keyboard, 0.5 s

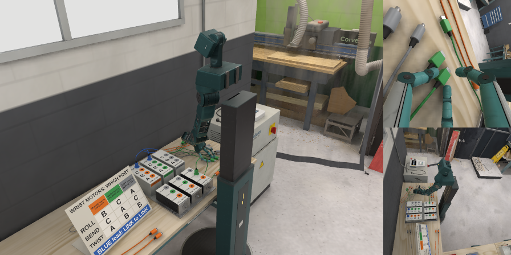R 116 1225 1769, 71 58 -40, -17 -41 -90, 38, tips 0 -27 153, 24 14 153, -24 14 152. Base. Camera 1252, -1 48 88, 100 2 0

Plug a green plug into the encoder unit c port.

> f4
